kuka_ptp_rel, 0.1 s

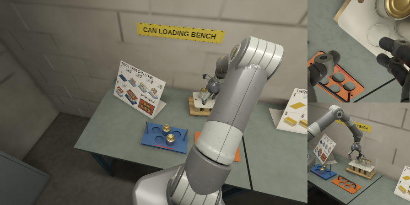R joints 48 44 10 88 -22 55 22, 533 -405 192, 3 0 -100, 30 -95 1, 63, tips 0 -44 175, 30 42 178, 0 42 178, -30 124 157. Torso joints 912. Base. Camera 14 135 927, 62 -18 -76, -28 -96 0

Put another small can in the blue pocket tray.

PTP_REL {A1 0.56, A2 2.24, A3 -0.27, A4 -5.10, A5 -0.79, A6 3.39, A7 -2.56}
GRIP(64.5)
